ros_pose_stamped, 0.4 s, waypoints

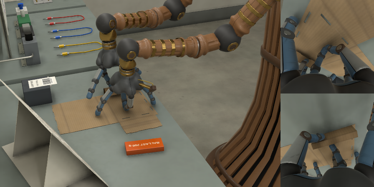R 717 -107 35, -5 10 -99, -46 88 11, 31, tips 0 -25 179, 146 0 158, -2 25 179, -145 0 158. L 717 41 18, 0 -24 -97, 0 97 -24, 0, tips 0 3 176, 115 0 177, 0 -9 179, -116 0 177. Base. Camera 1083 1423 847, -26 -84 -47, -95 32 -4
right_pose: {position: {x: 0.7174, y: -0.1067, z: 0.0354}, orientation: {x: 0.239, y: -0.969, z: -0.054, w: 0.013}}
right_gripper: {position: 0.0306}
right_thumb: {thumb_x: 0.0000, thumb_y: -0.0250, thumb_z: 0.1790}
right_index: {index_x: 0.1457, index_y: -0.0001, index_z: 0.1576}
right_middle: {middle_x: -0.0020, middle_y: 0.0252, middle_z: 0.1793}
right_ring: {ring_x: -0.1455, ring_y: -0.0001, ring_z: 0.1575}
left_pose: {position: {x: 0.7171, y: 0.0409, z: 0.0181}, orientation: {x: 0.001, y: 0.992, z: -0.123, w: 0.002}}
left_gripper: {position: 0.0000}
left_thumb: {thumb_x: 0.0000, thumb_y: 0.0030, thumb_z: 0.1764}
left_index: {index_x: 0.1152, index_y: 0.0000, index_z: 0.1770}
left_middle: {middle_x: 0.0001, middle_y: -0.0094, middle_z: 0.1794}
left_ring: {ring_x: -0.1161, ring_y: 0.0000, ring_z: 0.1770}
base: {forward: 0.0000, left: 0.0000, turn_left: 0.000}

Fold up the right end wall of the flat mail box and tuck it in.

right_pose: {position: {x: 0.7176, y: -0.1071, z: 0.0315}, orientation: {x: 0.341, y: -0.940, z: 0.001, w: -0.002}}
right_gripper: {position: 0.0145}
right_thumb: {thumb_x: 0.0000, thumb_y: -0.0229, thumb_z: 0.1782}
right_index: {index_x: 0.1458, index_y: -0.0001, index_z: 0.1575}
right_middle: {middle_x: 0.0014, middle_y: 0.0220, middle_z: 0.1777}
right_ring: {ring_x: -0.1458, ring_y: -0.0001, ring_z: 0.1573}
left_pose: {position: {x: 0.7161, y: 0.0400, z: 0.0099}, orientation: {x: 0.001, y: 0.993, z: -0.122, w: 0.001}}
left_thumb: {thumb_x: 0.0000, thumb_y: -0.0148, thumb_z: 0.1643}
left_index: {index_x: 0.1160, index_y: 0.0000, index_z: 0.1771}
left_middle: {middle_x: 0.0000, middle_y: 0.0237, middle_z: 0.1553}
left_ring: {ring_x: -0.1158, ring_y: 0.0000, ring_z: 0.1772}
